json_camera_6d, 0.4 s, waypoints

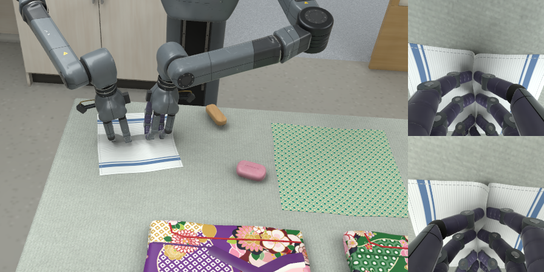R -254 5 1523, 9 73 68, -27 -64 72, 0, tips 22 5 171, 22 24 172, -22 10 177, -22 -9 176. L -150 -8 1551, -24 77 59, 26 64 -72, 0, tips 22 4 176, 22 -13 176, -22 -10 177, -22 8 177. Camera 1034, 8 -76 -65
{"right": {"position": [-0.254, 0.005, 1.523], "rotation": [-0.959, 0.250, -0.136, -0.268, -0.636, 0.723], "gripper": 0.000, "thumb": [0.022, 0.005, 0.171], "index": [0.022, 0.024, 0.172], "middle": [-0.022, 0.010, 0.177], "ring": [-0.022, -0.009, 0.176]}, "left": {"position": [-0.150, -0.008, 1.551], "rotation": [0.934, 0.019, 0.356, 0.262, 0.641, -0.721], "gripper": 0.000, "thumb": [0.022, 0.004, 0.176], "index": [0.022, -0.013, 0.176], "middle": [-0.022, -0.010, 0.177], "ring": [-0.022, 0.008, 0.177]}}

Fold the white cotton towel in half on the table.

{"right": {"position": [-0.252, -0.017, 1.505], "rotation": [-0.956, 0.256, -0.146, -0.280, -0.635, 0.720], "gripper": 0.000, "thumb": [0.022, 0.016, 0.165], "index": [0.022, 0.004, 0.165], "middle": [-0.022, -0.027, 0.157], "ring": [-0.022, 0.027, 0.156]}, "left": {"position": [-0.147, -0.031, 1.532], "rotation": [0.935, 0.017, 0.355, 0.262, 0.642, -0.720], "gripper": 0.000, "thumb": [0.022, -0.017, 0.164], "index": [0.022, 0.016, 0.161], "middle": [-0.022, 0.023, 0.159], "ring": [-0.022, -0.024, 0.159]}}
